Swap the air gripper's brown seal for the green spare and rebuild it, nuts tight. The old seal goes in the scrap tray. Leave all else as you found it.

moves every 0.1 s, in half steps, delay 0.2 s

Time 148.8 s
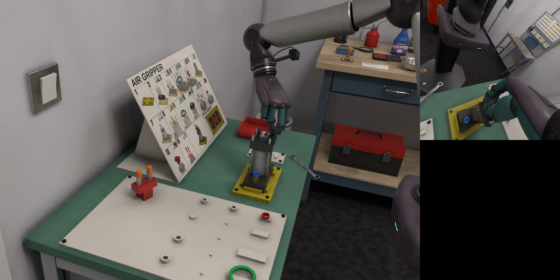C527 R550612479499600499541500409004t515537624i525555625m506555625r490543556l478542551e610530470

Rt500499500
hold
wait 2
R504490499502520500500
R504480499502544500500
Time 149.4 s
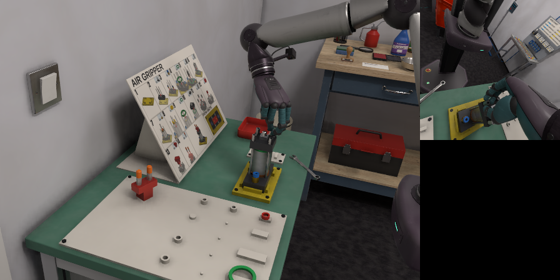C527 R550612480500600499544500410010t515534624i525558626m506559625r490543556l478542551e609531470

R504474499502580500500
R504474499500612500500i500503500m500502500r500499501l500499501
R504480499500636502500t500499500r500500503
R504488501500646502500t500498501i499502500r500499504l501498505
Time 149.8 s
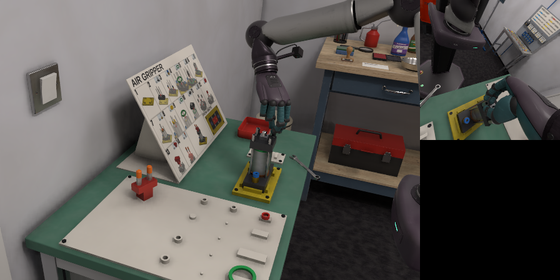C527 R550610479500600501518501402010t515534624i525558626m506559625r490543556l478541551e615527466

R504494501500652502500i499501500r500497504l501499504
R502496500500652502500r500498506l501498504
R504498501500652502500l501500504
R504498501500648502500r500500504
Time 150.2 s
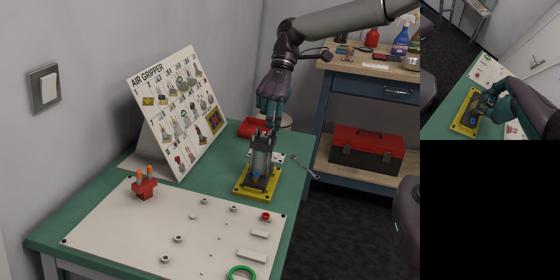C527 R550608479501600501443501418014t515532624i524561626m506561625r490541561l478539555e627519453

R504498501499636504500l500500503
R504498501501624504500r500500502
R504498499502608502500r500500501l500500501
R502498498502592502500
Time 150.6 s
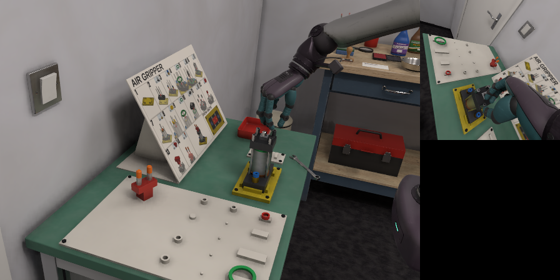C527 R550608479501600500401501483014t515532625i524561626m506561625r490540565l479539559e637515436

R500498498502578502500
R500496500502570502500
R498496498502566502500
R498498500502566502500
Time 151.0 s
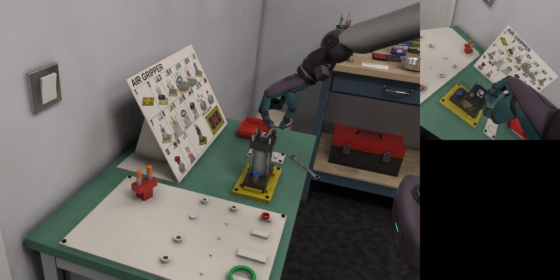C527 R551608479501600500406501533014t515532625i524561626m506561625r490540566l479539560e642514430

R498498500502566502500
R500498502502568502500
R500496502502572502500
R500496502502584502500
